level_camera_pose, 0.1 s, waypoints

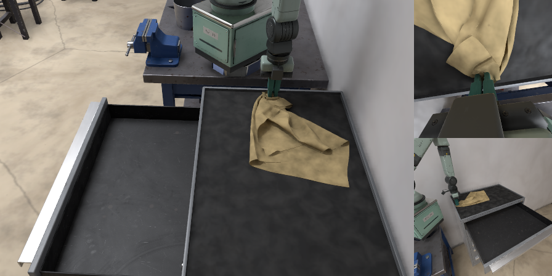R 211 725 986, 0 100 0, -100 0 6, 7. Camera 850, 0 68 73, 100 0 0
R553681497500600500400500506007

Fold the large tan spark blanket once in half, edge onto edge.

R553682496500600500400500506007
